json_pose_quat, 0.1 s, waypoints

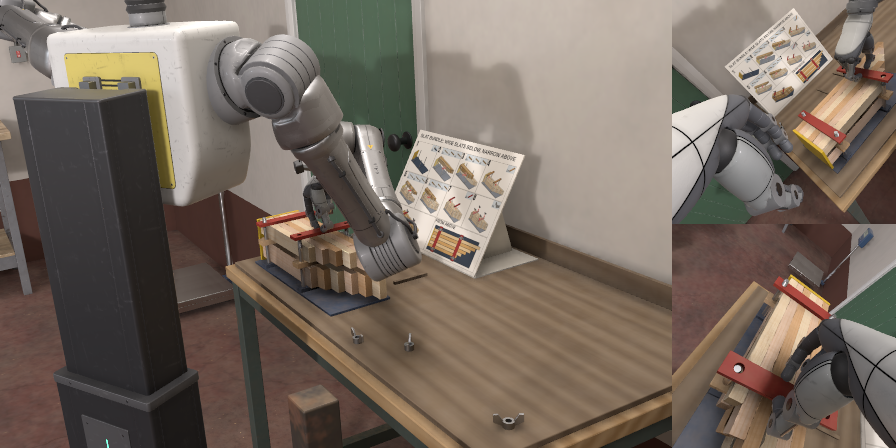R 484 -6 151, -8 -13 -99, 54 83 -15, 10, tips 17 33 122, 20 68 123, 7 49 68, -11 47 60. L 521 339 314, -7 -7 -99, -66 75 0, 40, tips 14 -23 135, 24 -79 136, 6 -79 135, -11 -79 132. Base. Camera -906 -996 716, 79 54 -31, 54 -84 -8
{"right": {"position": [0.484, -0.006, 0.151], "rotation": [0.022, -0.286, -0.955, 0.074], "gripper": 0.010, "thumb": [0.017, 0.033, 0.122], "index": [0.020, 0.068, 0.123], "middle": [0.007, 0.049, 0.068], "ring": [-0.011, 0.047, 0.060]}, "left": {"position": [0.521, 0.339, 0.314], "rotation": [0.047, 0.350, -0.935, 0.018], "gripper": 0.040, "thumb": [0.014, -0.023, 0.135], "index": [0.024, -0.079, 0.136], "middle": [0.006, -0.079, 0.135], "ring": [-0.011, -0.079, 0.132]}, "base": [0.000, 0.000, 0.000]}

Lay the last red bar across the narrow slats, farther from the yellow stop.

{"right": {"position": [0.483, -0.006, 0.137], "rotation": [0.021, -0.283, -0.956, 0.073], "gripper": 0.000, "thumb": [0.019, 0.048, 0.116], "index": [0.020, 0.055, 0.117], "middle": [0.007, 0.048, 0.068]}, "left": {"position": [0.521, 0.340, 0.314], "rotation": [0.046, 0.351, -0.935, 0.021], "thumb": [0.014, -0.022, 0.134], "middle": [0.006, -0.078, 0.135], "ring": [-0.011, -0.078, 0.132]}}
